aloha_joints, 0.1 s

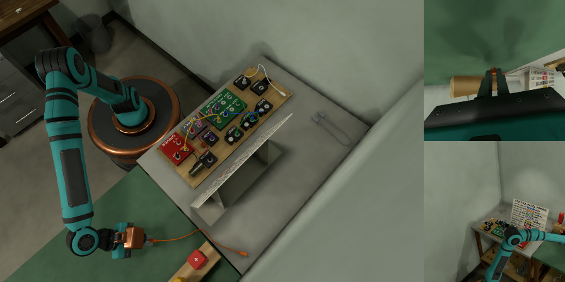R joints 25 20 97 51 68 -107, 831 -181 32, 37 63 -69, -86 51 0, 11. Camera 1059 23 1019, -39 18 -90, 55 84 -7
[0.436, 0.345, 1.685, 0.894, 1.193, -1.860, 0.10]

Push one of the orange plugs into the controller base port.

[0.441, 0.341, 1.684, 0.892, 1.199, -1.858, 0.00]
